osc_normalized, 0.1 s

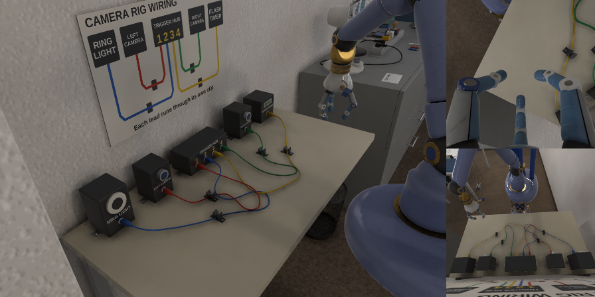R 420 -307 919, 0 0 -100, 99 10 0, 55, tips 0 -35 147, 30 18 147, -31 18 147. Base. Camera 72 730 1456, 53 -66 -54, -80 -60 -5

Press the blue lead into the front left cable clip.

done
